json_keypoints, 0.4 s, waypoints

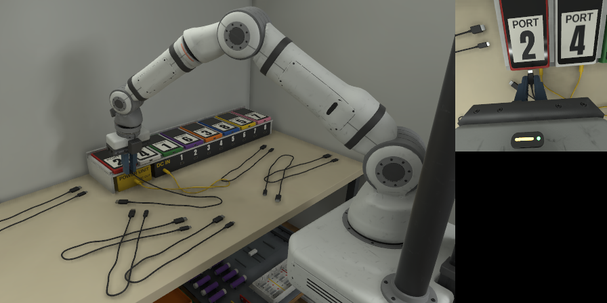R 684 289 81, 17 0 -99, 3 -100 0, 11. Base. Camera -250 708 600, 69 -58 -43, -65 -76 0
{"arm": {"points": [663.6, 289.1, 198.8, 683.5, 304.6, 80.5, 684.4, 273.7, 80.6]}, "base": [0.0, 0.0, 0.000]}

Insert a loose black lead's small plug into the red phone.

{"arm": {"points": [665.5, 288.3, 198.5, 686.8, 298.5, 80.4, 687.4, 278.5, 80.5]}}
